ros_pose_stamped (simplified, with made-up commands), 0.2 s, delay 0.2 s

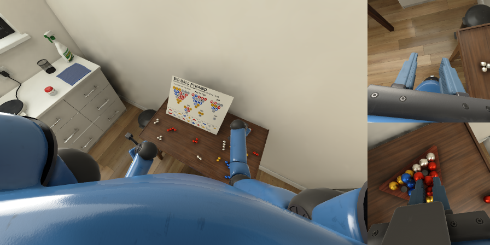R 538 -346 59, 31 -49 -81, -62 -75 22, 18. L 269 304 190, 19 57 -80, 77 -59 -25, 40. Base. Head 9 62. Camera 95 9 903, 47 7 -88, 15 -99 0
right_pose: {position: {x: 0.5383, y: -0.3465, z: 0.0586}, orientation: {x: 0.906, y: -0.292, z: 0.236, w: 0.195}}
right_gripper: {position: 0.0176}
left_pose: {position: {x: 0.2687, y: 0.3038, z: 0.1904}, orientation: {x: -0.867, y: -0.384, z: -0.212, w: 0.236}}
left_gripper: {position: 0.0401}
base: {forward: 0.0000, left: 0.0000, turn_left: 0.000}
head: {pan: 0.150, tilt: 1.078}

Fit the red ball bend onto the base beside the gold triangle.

right_pose: {position: {x: 0.5394, y: -0.3462, z: 0.0523}, orientation: {x: 0.904, y: -0.297, z: 0.240, w: 0.194}}
right_gripper: {position: 0.0003}
left_pose: {position: {x: 0.2684, y: 0.3040, z: 0.1905}, orientation: {x: -0.867, y: -0.384, z: -0.212, w: 0.236}}
